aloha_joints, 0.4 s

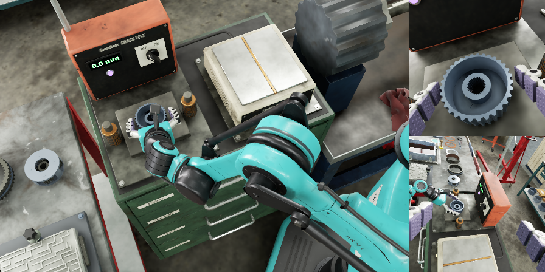R joints 45 -26 93 60 72 95, 428 -278 501, 80 36 -48, 45 -89 7, 116. L joints -9 64 151 44 52 123, 734 -74 46, 53 -63 -57, -77 -64 0, 104. Torso joints 305. Camera 326 383 1007, 22 -42 -88, -92 -38 -5
[-0.158, 1.111, 2.638, 0.759, 0.901, 2.145, 0.90, 0.788, -0.458, 1.616, 1.044, 1.256, 1.662, 1.00, 0.305]

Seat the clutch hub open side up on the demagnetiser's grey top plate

[-0.157, 1.088, 2.630, 0.760, 0.902, 2.144, 0.67, 0.789, -0.459, 1.616, 1.045, 1.257, 1.661, 1.00, 0.305]
